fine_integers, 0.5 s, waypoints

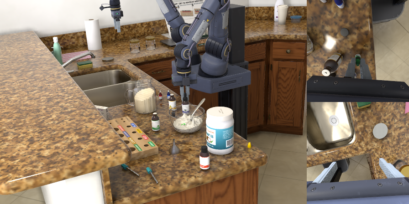R 357 -550 239, 0 0 -100, -17 -99 0, 110. L 354 373 49, 1 0 -100, -97 24 -1, 12. Base. Camera 1149 1941 732, -35 -86 -37, -91 40 -7
35701,-54967,23923,31270,-2677,-68,11000,35403,37276,4906,-19282,24758,-58,1161,0,0,0

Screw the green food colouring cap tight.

35731,-54943,23931,31266,-2676,-72,11000,35317,37275,4654,-17221,26208,-37,2961,-3,-23,0
